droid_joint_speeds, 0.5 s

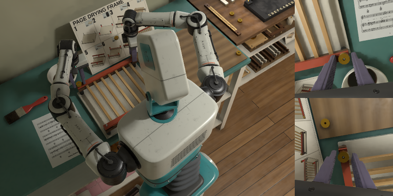R joints 101 37 -108 76 -79 81 152, 556 -252 105, 1 0 -100, -90 43 -1, 38. L joints 89 3 -88 45 88 -91 -152, 599 53 107, 0 0 -100, 23 97 0, 38. Torso joints 340. Base. Camera -357 416 1438, 42 -35 -84, -66 -75 -2

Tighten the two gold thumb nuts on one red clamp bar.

[-0.06, 0.01, 0.09, 0.00, -0.07, 0.05, -2.03, 0.70, -0.05, 0.01, 0.11, 0.01, -0.10, -0.03, 2.06, 0.70, 0.002, 0.000, 0.000, 0.000]
